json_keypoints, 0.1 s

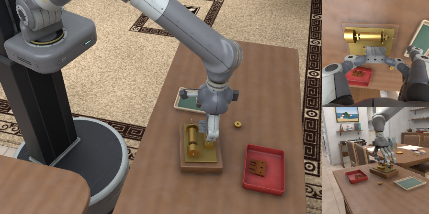R 717 26 108, -4 4 -100, -49 87 6, 46, tips 0 -36 159, 30 95 176, 0 33 162, -30 95 176. Camera 977 -684 898, -38 61 -69, 85 53 0
{"arm": {"points": [722.0, 20.4, 228.1, 733.4, -3.1, 106.4, 701.0, 54.4, 110.2], "thumb": [0.0, -36.1, 158.6], "index": [30.3, 95.1, 176.2], "middle": [0.0, 33.2, 161.6], "ring": [-30.3, 95.2, 176.1]}}

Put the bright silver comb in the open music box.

{"arm": {"points": [725.2, 11.9, 221.4, 733.0, -5.3, 100.2, 707.9, 39.2, 103.0], "thumb": [0.0, -31.5, 156.4], "index": [30.3, 95.0, 176.3], "middle": [0.0, 24.3, 158.6], "ring": [-30.3, 94.9, 176.3]}}
